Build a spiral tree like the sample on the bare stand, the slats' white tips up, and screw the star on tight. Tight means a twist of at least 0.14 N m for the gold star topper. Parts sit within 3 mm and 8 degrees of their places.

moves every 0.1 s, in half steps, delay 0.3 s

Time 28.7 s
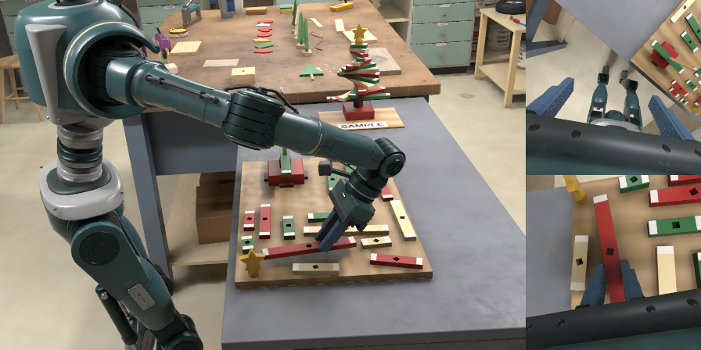C528 R519665489444582492486500599023e491584460 L469574620500600501545500411110e418550667

R481446575501538502500
R481446575500538500500
R481448575500538500500
R483448574501538502500
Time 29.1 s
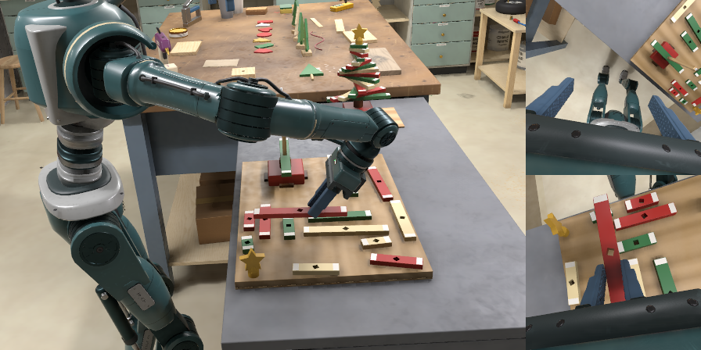C528 R516653501443582504507500600023e490582458 L468574620500600500545500411110e418550667

R484448573501538502500e498484494
R484446573500538500500e495482498
R483448574500538500500e497484499
R483448574501538502500
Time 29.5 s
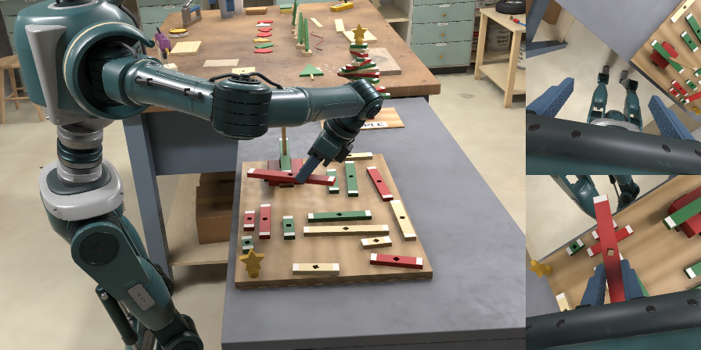C528 R512642517447582520535500594023e488580455 L468574620500600501545500411110e418550667

R484446573500538500500
R484448571500536500500
R484448571500536500500
R486448572500538500500
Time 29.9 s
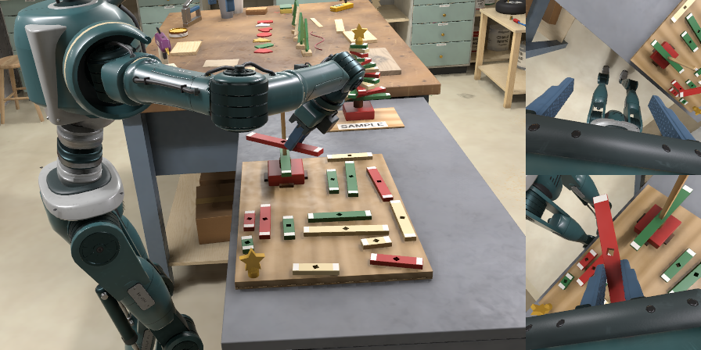C528 R508630534454582534560500580023e488576455 L468574620500600501545500411110e418550667

R486446572500538500500
R487450568501536502500e512476519
R490460554501530502500e509474518
R492472538500522500500
